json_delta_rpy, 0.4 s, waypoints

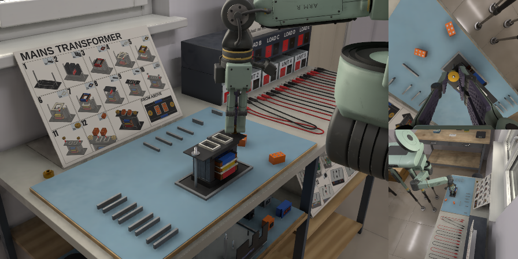R 556 -216 127, 0 0 -100, -60 80 0, 22. Base. Camera 171 516 512, 50 -74 -44, -83 -56 0

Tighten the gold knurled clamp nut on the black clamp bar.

{"arm": {"position": {"x": 0.1, "y": 0.0, "z": 0.0}, "rotation": {"roll": 0.0, "pitch": 0.0, "yaw": 0.1}, "grip": 0.31}}
